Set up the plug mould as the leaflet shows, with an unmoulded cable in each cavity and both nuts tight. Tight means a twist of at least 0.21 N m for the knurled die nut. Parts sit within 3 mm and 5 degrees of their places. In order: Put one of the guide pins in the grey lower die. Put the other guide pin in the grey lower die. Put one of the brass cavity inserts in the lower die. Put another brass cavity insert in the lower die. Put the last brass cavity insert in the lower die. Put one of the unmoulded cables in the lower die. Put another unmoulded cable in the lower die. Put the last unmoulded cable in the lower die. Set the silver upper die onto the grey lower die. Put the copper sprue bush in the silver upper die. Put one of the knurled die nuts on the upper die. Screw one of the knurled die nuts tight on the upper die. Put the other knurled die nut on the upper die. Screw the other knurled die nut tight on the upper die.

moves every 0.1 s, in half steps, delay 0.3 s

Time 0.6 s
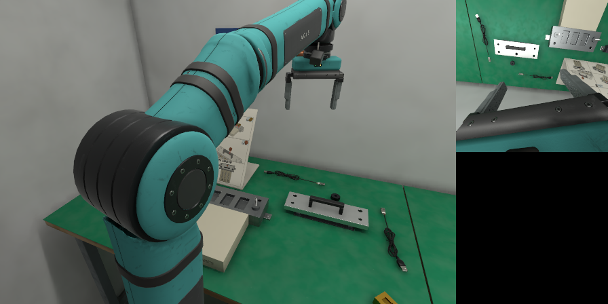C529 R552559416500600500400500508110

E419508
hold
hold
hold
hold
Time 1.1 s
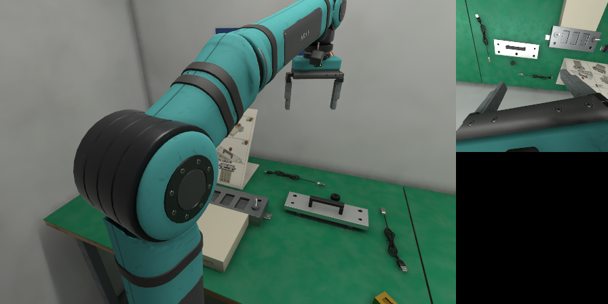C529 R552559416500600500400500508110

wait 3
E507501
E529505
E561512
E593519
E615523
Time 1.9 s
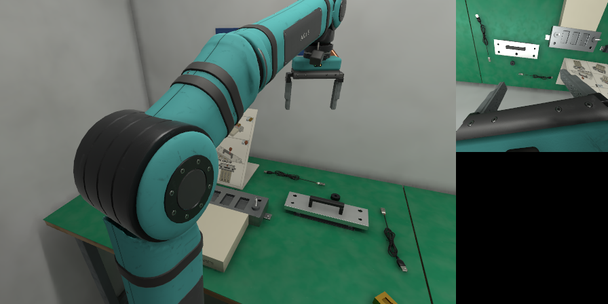C529 R552559416500600500400500508110

E618524
E603520
E570514
hold
hold
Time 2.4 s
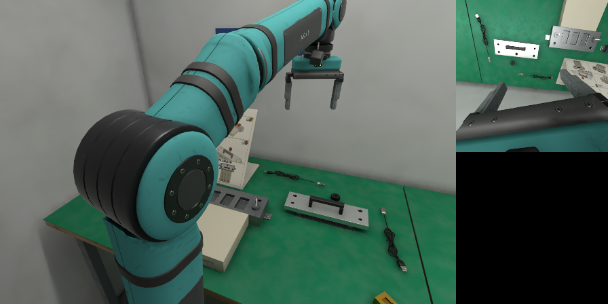C529 R552559416500600500400500508110

hold
hold
hold
hold
R492500497500502500500
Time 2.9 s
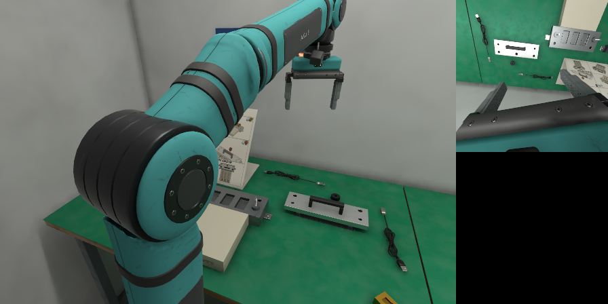C529 R552559416500600500400500508110

R484504495500506500496
R469514495500512500500
R455522494500518500493
R437532495500526500500
R422540492502534500495
R410546493502538500500
R404550492502540500496
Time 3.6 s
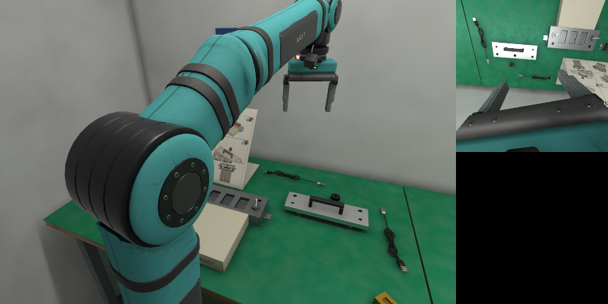C529 R548561416500600500401500514102

R401550494500542500500
R399552493500542500495
R400552492500542500500
R401552491500542500495
R402552491501542502500
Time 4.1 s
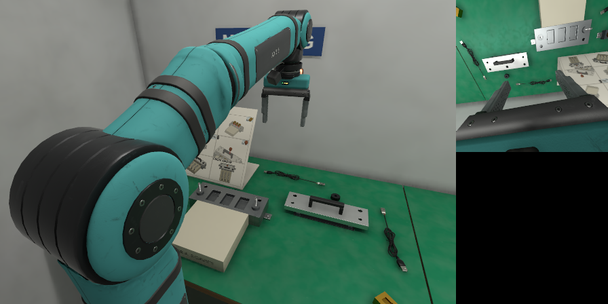C529 R533570415500600500407500536093

R402554489501542502495
R403554489501542502500
R401554490501542502496
R404552490500540500500
R408550492500540500497
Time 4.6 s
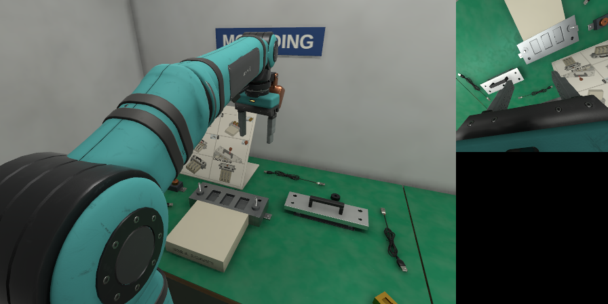C529 R514580414500600500421500561078

R419544491500536500500
R430538491502530501500
R449526492502522501500
R463518494502516501500
hold
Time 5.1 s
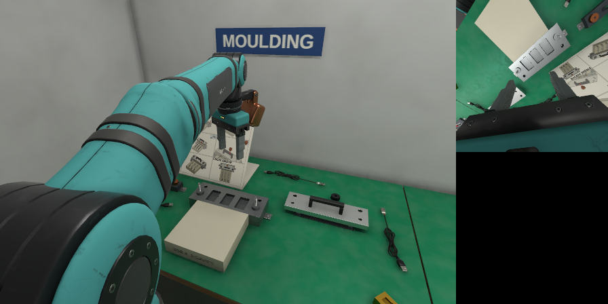C529 R496591412501600500440501580071

hold
hold
hold
hold
R499498497
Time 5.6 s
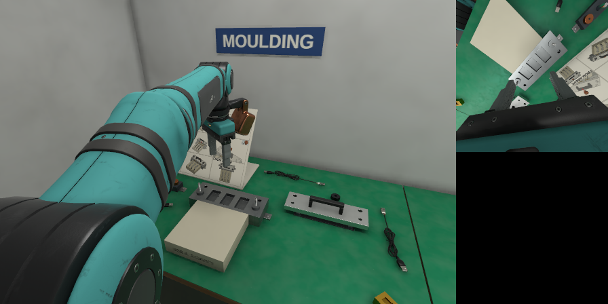C529 R489595412500600500449500586071

hold
R499496495
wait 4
R495500501500502500500
R489502507500506500497
R477508516500514500500
R464512526500520500495
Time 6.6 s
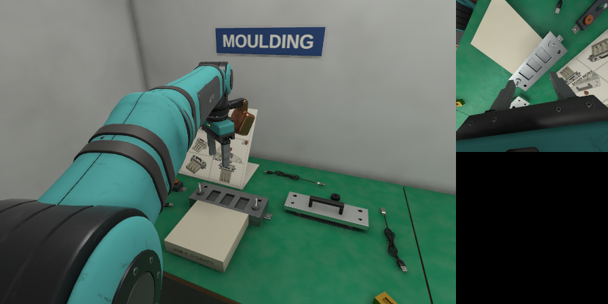C529 R489594411500600500449500586071

R451518535500530500500
R439522545500536500496
R430524551500542500500
R425526556500546500497
R422528556501548503500
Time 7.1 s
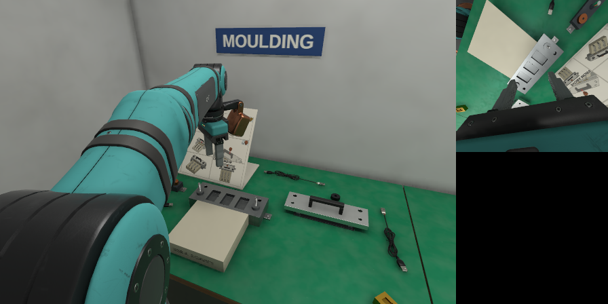C529 R484596415500600500458500591065

R423528555501548502497
R421528555502546502500
R420528556500546500496
R420528556500546500500
R421528557500548500497
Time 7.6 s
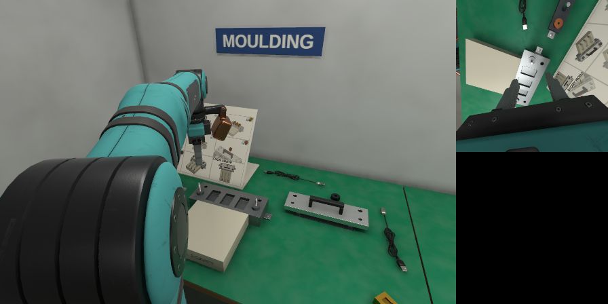C529 R470602425500600500486500599055

R425528556500546502500
R427528553500544502500
R436524548500540502500
R444522540500534502500
R457514530501526502500
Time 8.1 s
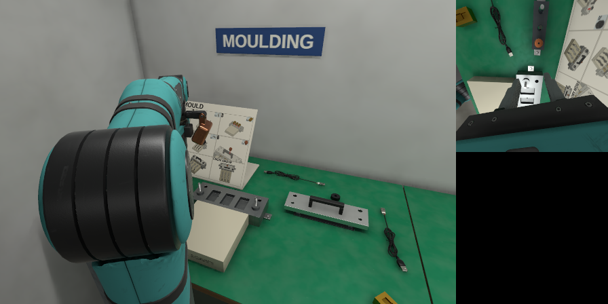C529 R454608438500600500520500598048

R471510519500518500497
R485504510
hold
hold
hold
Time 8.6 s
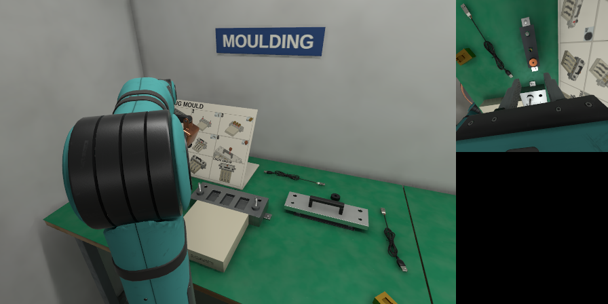C529 R444612445500600499539501592045

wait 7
R498500501
R495506502501500502497
R487514506
R480524509
R473536514502500499500
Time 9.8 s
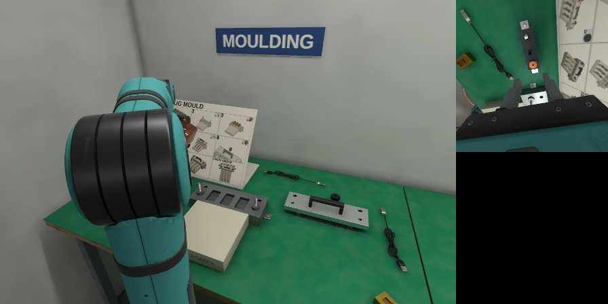C529 R444612445500600499540501592045

R466546517
R466554517
R468558516501500502489
R477558512501502502500
R486552508
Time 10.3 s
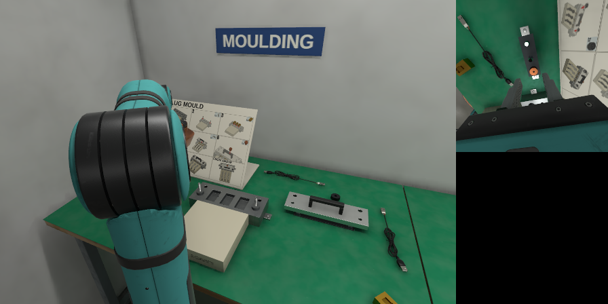C529 R439619448500600500540500592042

R493540503
R496526500
hold
hold
hold
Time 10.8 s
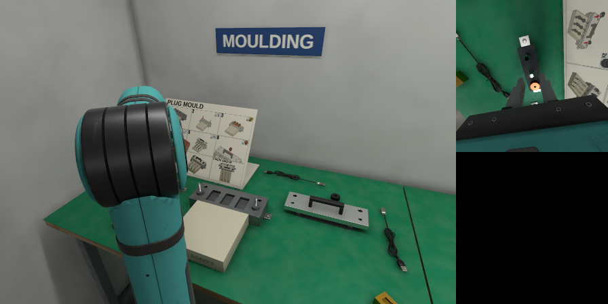C529 R435628450500600500541500591031

hold
R504510498500500500496
R503522497499500498492
R505534496
R503536497
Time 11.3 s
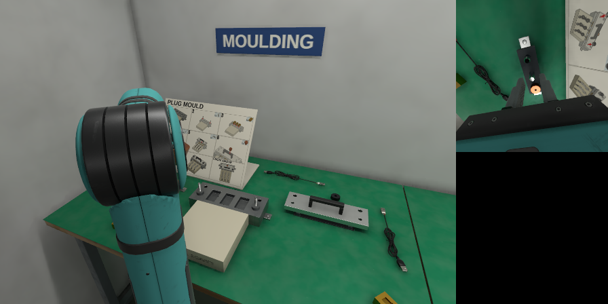C529 R435630450499600500541500591026

R503526497
hold
hold
hold
hold
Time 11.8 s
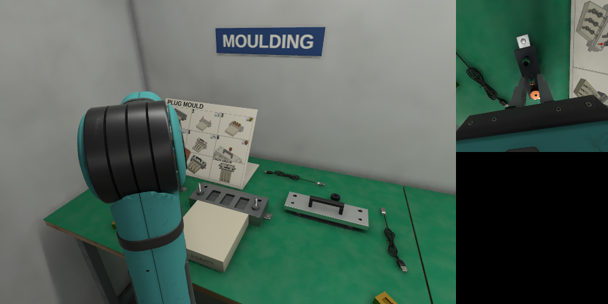C529 R435637450500600500541500591023

R502498499500498500478
hold
hold
R501498497
hold
hold
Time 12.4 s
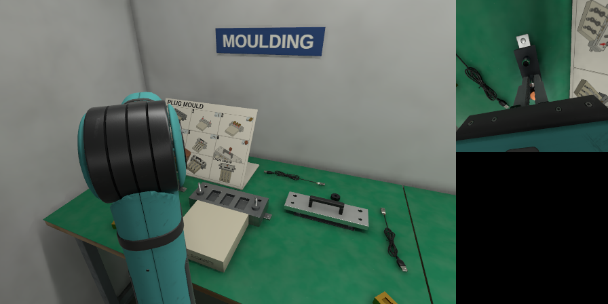C529 R435637450500600500540500591011

R501494497
R501488497
R501478497
R501470497
R501466497
R499464498
R500468500
R500476500
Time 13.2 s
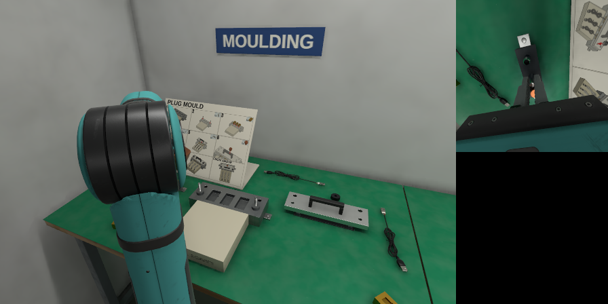C529 R435635450500600500540500592011

R502484499
hold
hold
hold
hold
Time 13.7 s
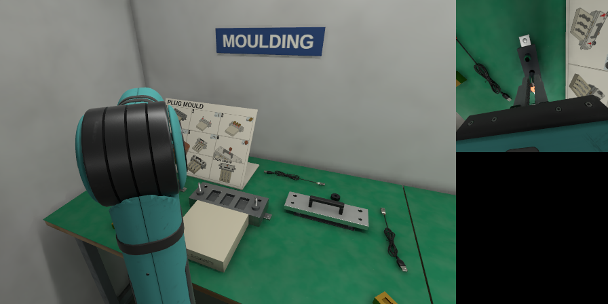C529 R435630450500600500540500592011

R501492497
R501482497
R503466497
R511452495
R529446487
R552448475
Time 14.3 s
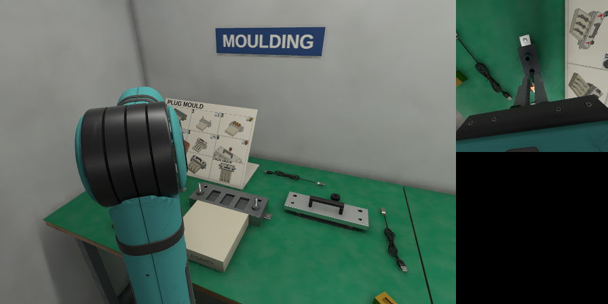C529 R435627450500600500540500592011

R574462465
R589478459
R597490457
R599496456
R601498456
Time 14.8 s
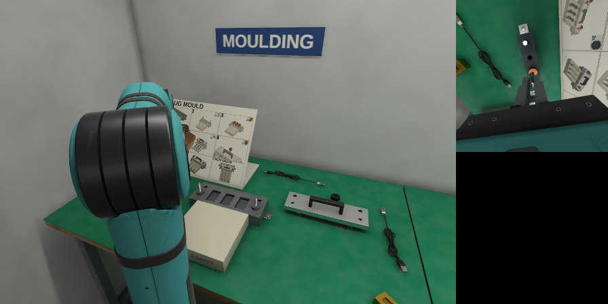C529 R443620446500600500540500592011

R601498456
R600498454
R600496454
R600496454
R600498454
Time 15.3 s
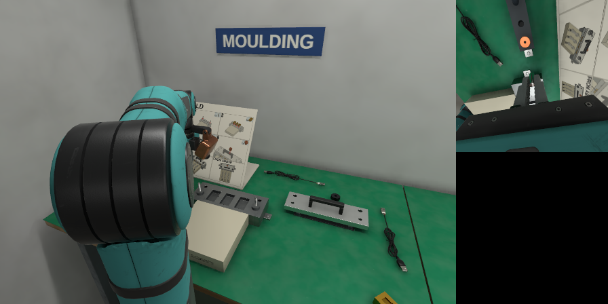C529 R462619438500600500540500592011

R598498455
R598500455
R600500454
R600498454
R600498454
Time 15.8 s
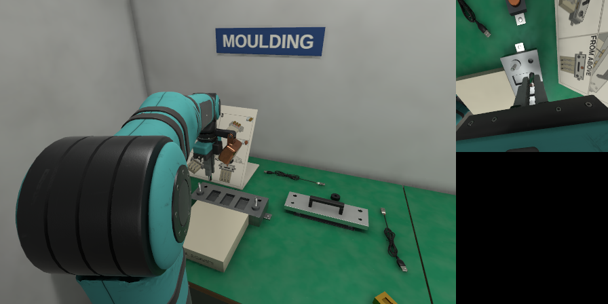C529 R481619430500600500540500592011

R600498454
R600498454
R600498454
R597504457
R591512460
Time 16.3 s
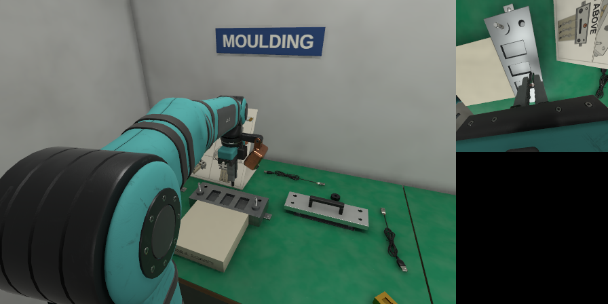C529 R502619420500600500540500592011

R572526466
R550536476
R528536485
R515530494
hold
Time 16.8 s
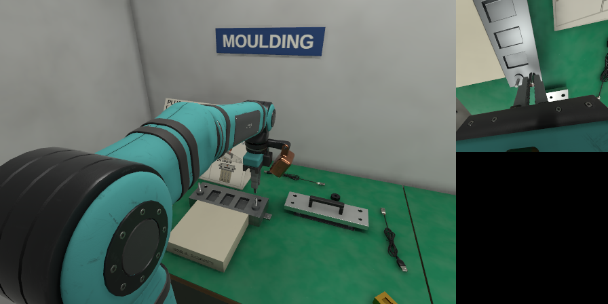C529 R518622414500600500540500592011

hold
R499502498
hold
hold
hold
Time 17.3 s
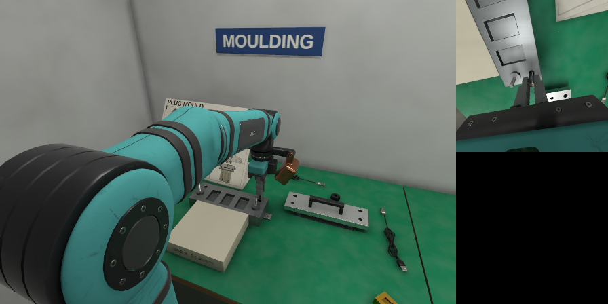C529 R520627413500600500540500592011

hold
hold
hold
R497498499
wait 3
R500500500
R500502500
R498506501
R497508499
R497512499
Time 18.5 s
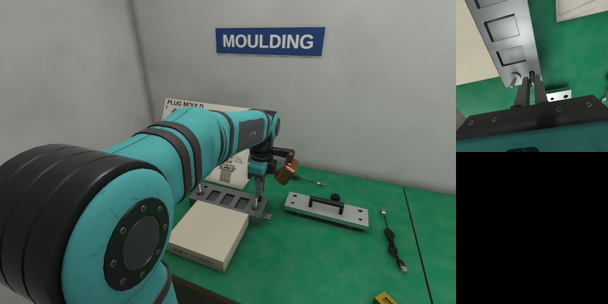C529 R520627413500600500540500592011

R499514498
R499516498
R500518500
R499516498
R500514500
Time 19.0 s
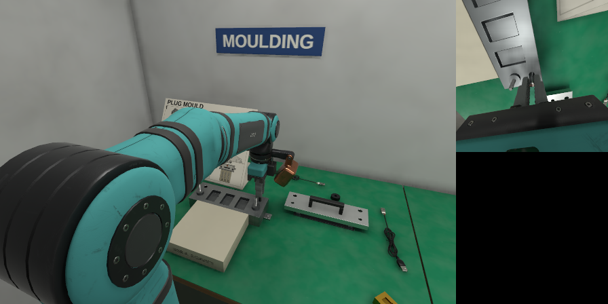C529 R520629413500600499540500592011

R500512500
R500508500
hold
R498502501
hold
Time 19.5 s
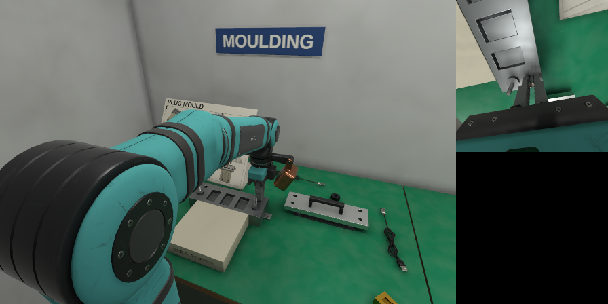C529 R520632413500600499540501592011

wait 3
R500500500
R500502500
R498504501
R498506501
R498508501
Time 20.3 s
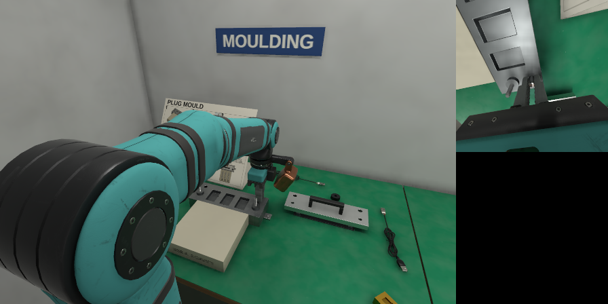C529 R520633413500600499540501592011

R498510501503500501500
hold
hold
hold
R500506500
R500502500
R500498500
R500494500
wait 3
R498496501502500499515
R498498501
hold
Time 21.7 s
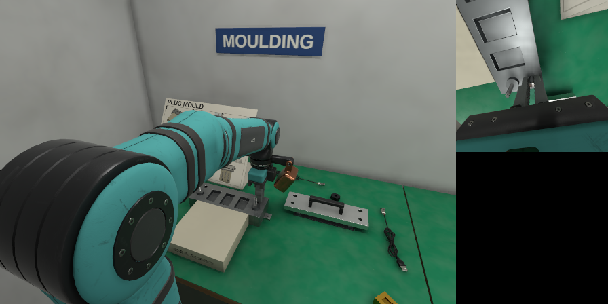C529 R520633413500600500540501592011

hold
hold
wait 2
R499492498
R499484498
R499466498
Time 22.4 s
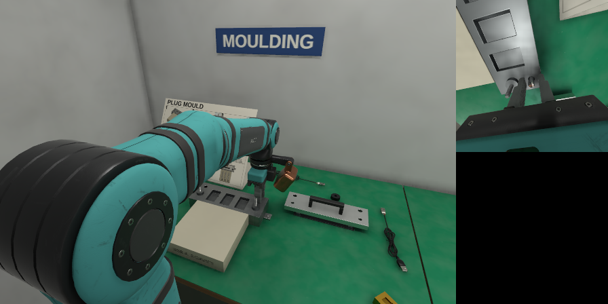C529 R520633413500600500540500592026

R497450499
R490434502
R479424507
R455434518
R433454527
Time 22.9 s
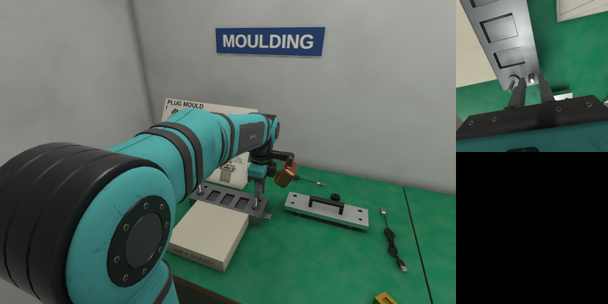C529 R520627413500600500540500592026

R415476535
R405492538
R401498539
R401502539501500502503
R402502541
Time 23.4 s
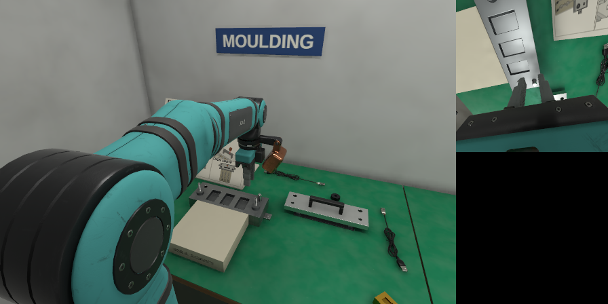C529 R510619418500600500540500591026

R402502541
R402502541
R401500539
R401502539
R402502541
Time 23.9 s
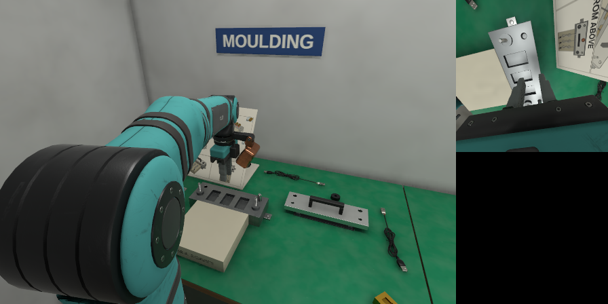C529 R491619426500600500540500591029

R400502542
R400502542
R400502540
R400502540
R401500539
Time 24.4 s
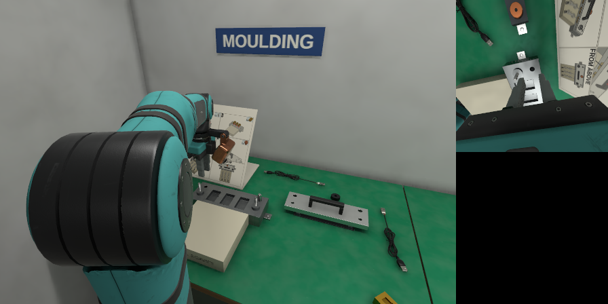C529 R470620435500600500540500591029

R401502539
R404502540
R404500540
R404502540
R402502541
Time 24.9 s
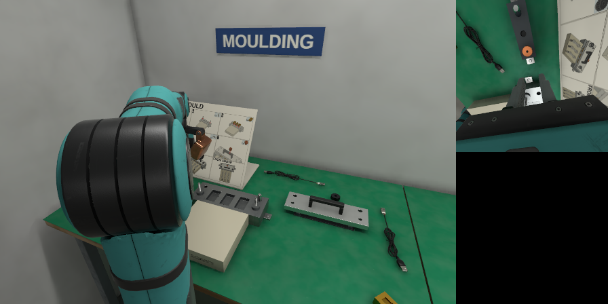C529 R453621442500600500540500591029

R404508540
R409514541
R426536531
R446556522
R470570511
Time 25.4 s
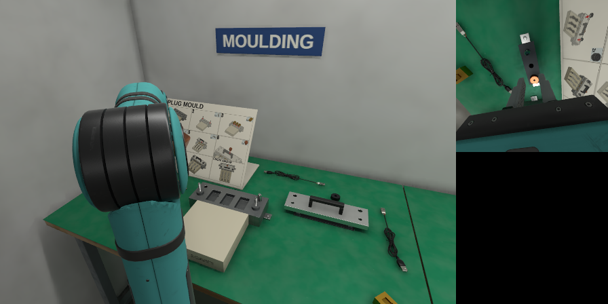C529 R435622450500600500540500591029

R485566505
R494552501
R499536498
R501520497
hold
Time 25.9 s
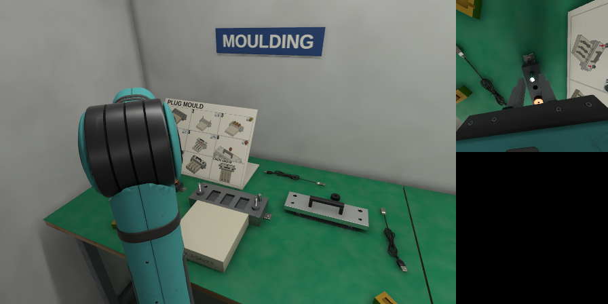C529 R426633454500600500540500592029

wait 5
R504496498
hold
hold
R502498499500500500472
R501498497
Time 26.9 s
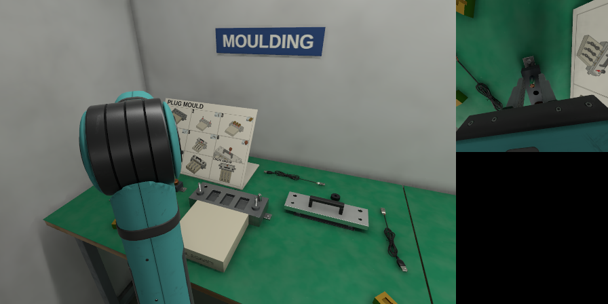C529 R426637454500600500540500592029

hold
hold
hold
hold
R502492499
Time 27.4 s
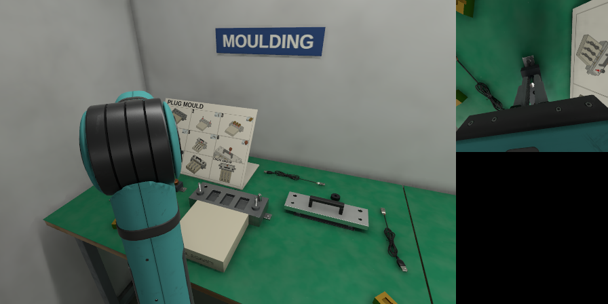C529 R426636454500600500540500592011

R502484499
R502470499
R502456499
R502440499
R503428497
R514424492
R528428485
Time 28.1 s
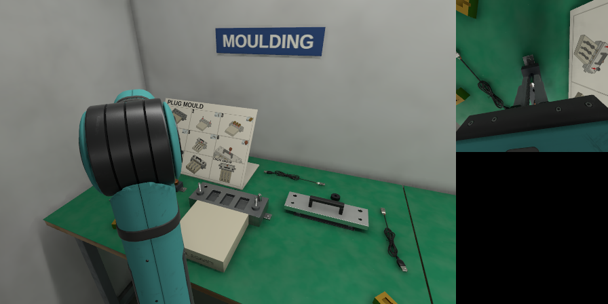C529 R426632454500600500540500592011

R549448478
R566468471
R577484466
R582492462
R583496461
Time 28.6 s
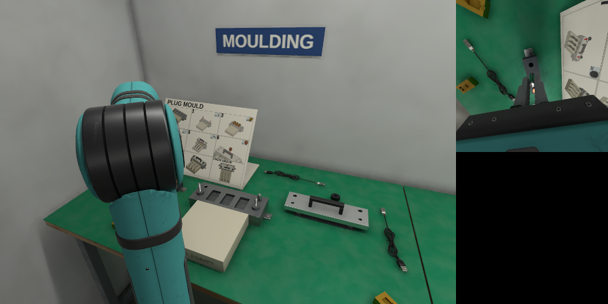C529 R429621453500600500540500591011

R583496461
R584498463
R584496463
R584498463
R584498463
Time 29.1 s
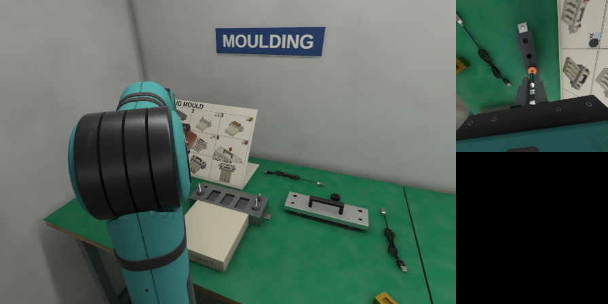C529 R444619446499600500540500592011

R582498464
R582500464
R578506463
R572516466
R558528472
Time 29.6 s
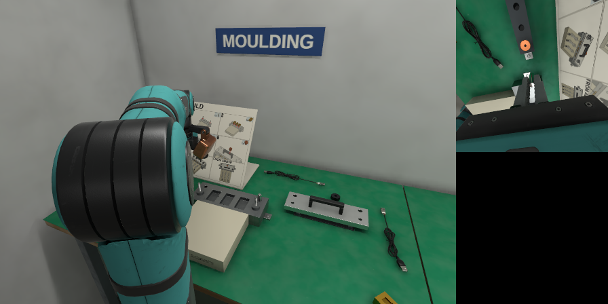C529 R462619439499600500540500592011

R540536482
R522534490
R511528495
hold
hold
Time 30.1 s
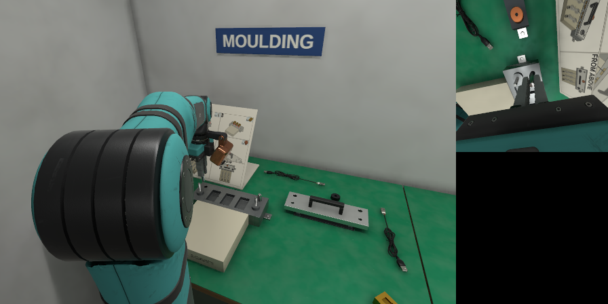C529 R473623434499600500540500592011

hold
hold
hold
hold
R499498498
hold
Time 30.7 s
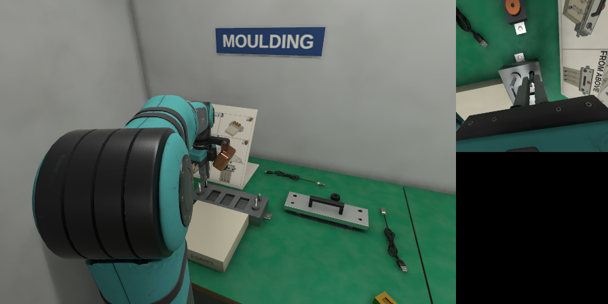C529 R474627433500600500540500592011

hold
R499500498
R499502498
R498504496
R497506499
R497508499
R499510498
R499512498
R499512498
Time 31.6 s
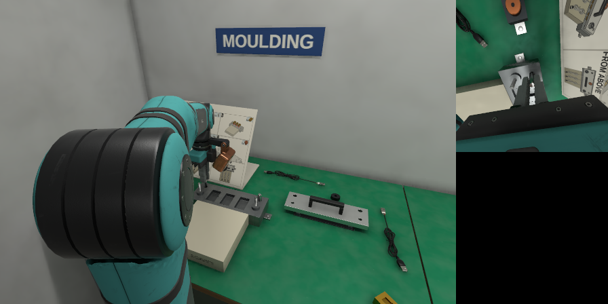C529 R474628433500600500540500592011

R499514498
R499514498
R499514498
R499514498
R499514498
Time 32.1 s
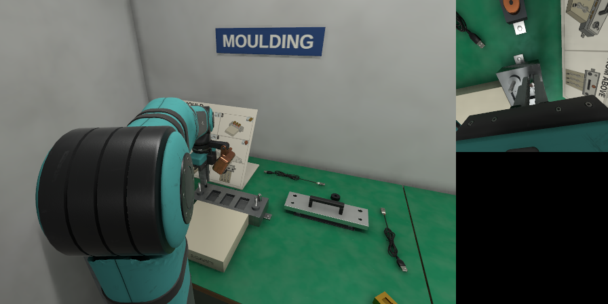C529 R474631433500600500540500592011

R499514498
R499512498
R497508499
R497510499
hold
